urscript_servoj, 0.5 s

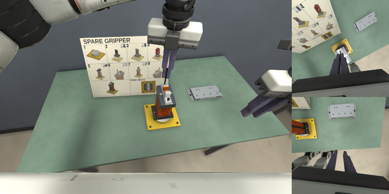R joints 97 83 -90 128 -85 95 -131, 335 -349 1003, 0 0 -100, -6 -100 0, 24. L joints 102 -2 -88 70 -80 95 -121, 459 -72 1060, 0 -1 -100, -24 -97 1, 4. Torso joints 401. Base. Head 0 54. Camera 143 0 1360, 58 0 -81, 0 -100 0
servoj([1.6945, 1.4440, -1.5672, 2.2271, -1.4845, 1.6579, -2.2925]) # right
rq_move(206) # right
servoj([1.7721, -0.0372, -1.5374, 1.2288, -1.3923, 1.6531, -2.1038]) # left
rq_move(246) # left
set_torso([0.401])
set_base([0.000, 0.000, 0.0000])
set_head([0.0010, 0.9490])

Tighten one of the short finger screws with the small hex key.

servoj([1.7494, -0.0406, -1.5065, 1.2216, -1.4212, 1.6858, -2.7952]) # left
rq_move(255) # left
set_base([0.000, 0.000, -0.0001])
set_head([0.0021, 0.9473])
